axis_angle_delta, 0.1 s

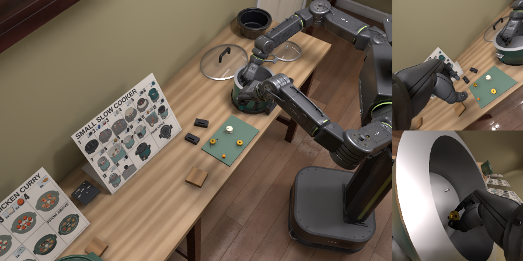R 584 -137 75, 27 -5 -96, 19 98 1, 12, tips 13 22 105, 13 55 105, 6 38 52, -8 36 47, -18 35 42. L 563 198 320, -1 -1 -100, -87 49 0, 20, tips 13 -17 104, 13 -62 105, 6 -37 62, -9 -34 55, -19 -34 49. Base. Camera 568 1145 1399, 12 -59 -80, -98 -19 0

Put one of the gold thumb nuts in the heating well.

right position: 0.0 0.1 -0.7; gripper: 0.0; thumb: 0.0 1.1 -0.3; index: 0.2 -1.1 -0.3; middle: 0.0 0.0 0.0; ring: 0.0 0.0 0.0; little: 0.0 0.0 0.0
left position: 0.0 0.0 0.0; rotation: -0.95 0.29 -0.09 0.1; gripper: 2.0; thumb: 0.1 0.1 0.0; index: 0.1 0.0 0.0; middle: 0.0 0.0 0.0; little: 0.0 0.0 0.0
base: 0.0 0.0 0.0
